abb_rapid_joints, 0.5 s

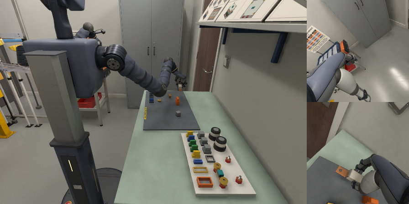R joints 23 42 7 85 0 -105 70, 481 -612 111, 0 0 -100, -5 -100 0, 21, tips 15 28 124, 23 64 125, 6 64 125, -10 42 56, -22 42 51. L joints 72 10 -39 91 30 -111 41, 616 70 339, 0 0 -100, -100 0 0, 96, tips 15 12 123, 21 -106 124, 4 -106 125, -13 -107 122, -28 -104 102. Torso joints 789. Base. Camera -728 -464 572, 89 5 -45, 6 -100 0
T_ROB_R: MoveAbsJ [23.5,42.0,6.8,84.9,-0.2,-104.9,70.2], vmax, fine, tool0;
T_ROB_R: g_MoveTo 21.0;
T_ROB_R: Set_thumb [15.0,27.9,124.2];
T_ROB_R: Set_index [23.3,63.9,125.4];
T_ROB_R: Set_middle [6.3,63.9,124.9];
T_ROB_R: Set_ring [-10.0,41.9,56.1];
T_ROB_R: Set_little [-21.7,42.1,50.6];
T_ROB_L: MoveAbsJ [71.5,10.4,-38.6,90.5,30.2,-111.0,41.2], vmax, fine, tool0;
T_ROB_L: g_MoveTo 96.0;
T_ROB_L: Set_thumb [15.0,12.0,123.1];
T_ROB_L: Set_index [21.1,-105.7,124.2];
T_ROB_L: Set_middle [4.0,-106.2,125.3];
T_ROB_L: Set_ring [-12.6,-106.9,121.5];
T_ROB_L: Set_little [-28.2,-104.4,102.2];
Set_torso [789.4];
Set_base [0.0,0.0,0.0];

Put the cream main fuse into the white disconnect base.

T_ROB_R: MoveAbsJ [23.4,42.1,7.0,84.7,-0.1,-104.6,70.1], vmax, fine, tool0;
T_ROB_R: g_MoveTo 6.4;
T_ROB_R: Set_thumb [16.3,44.6,120.0];
T_ROB_R: Set_index [22.8,55.1,122.3];
T_ROB_R: Set_middle [6.0,56.8,122.5];
T_ROB_R: Set_ring [-10.5,41.4,56.9];
T_ROB_R: Set_little [-21.2,41.7,51.4];
T_ROB_L: MoveAbsJ [71.6,10.2,-38.7,90.5,30.1,-111.1,41.3], vmax, fine, tool0;
Set_base [0.0,0.0,-2.8];
